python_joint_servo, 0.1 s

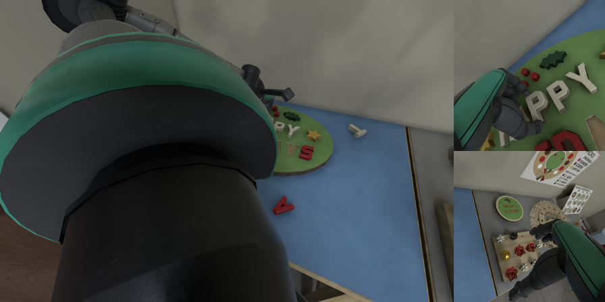R joints 119 14 -78 99 -101 100 -98, 425 67 381, 0 0 -100, 100 0 0, 96, tips 15 -12 123, 21 106 124, 4 106 125, -13 107 122, -28 104 102. L joints 43 115 -75 120 41 -36 87, 330 552 51, 1 -1 -100, -74 -67 -1, 29, tips 15 -16 124, 15 -75 125, 7 -45 62, -11 -43 56, -22 -42 51. Torso joints 287. Base. Head 71 47. Camera 60 75 500, 16 64 -75, 94 -33 -8
right.servo_j([2.074, 0.250, -1.367, 1.729, -1.762, 1.748, -1.704])
right.gripper.move(0.096)
right.move_thumb(0.015, -0.012, 0.123)
right.move_index(0.021, 0.106, 0.124)
right.move_middle(0.004, 0.106, 0.125)
right.move_ring(-0.013, 0.107, 0.122)
right.move_little(-0.028, 0.104, 0.102)
left.servo_j([0.755, 2.002, -1.309, 2.090, 0.722, -0.631, 1.524])
left.gripper.move(0.029)
left.move_thumb(0.015, -0.016, 0.124)
left.move_index(0.015, -0.075, 0.125)
left.move_middle(0.007, -0.045, 0.062)
left.move_ring(-0.011, -0.043, 0.056)
left.move_little(-0.022, -0.042, 0.051)
torso.move(0.287)
base.move(0.000, 0.000, 0.000)
head.move(1.239, 0.822)

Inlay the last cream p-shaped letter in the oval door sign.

left.servo_j([0.754, 1.987, -1.323, 2.077, 0.710, -0.628, 1.542])
left.gripper.move(0.014)
left.move_thumb(0.016, -0.034, 0.121)
left.move_index(0.017, -0.057, 0.122)
left.move_little(-0.021, -0.041, 0.051)
